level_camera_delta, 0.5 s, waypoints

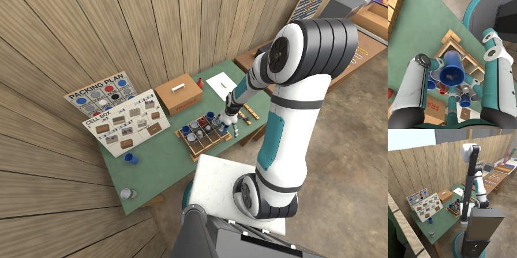R 189 796 403, 0 100 0, -94 0 -34, 48, tips 0 -32 146, 89 -29 145, 19 26 146, -19 26 146, -89 -29 145. Base. Camera 965, 0 90 43, 100 0 0

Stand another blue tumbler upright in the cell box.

R500511503500500500485t500514494i500500500m493489495r505490496l500500500
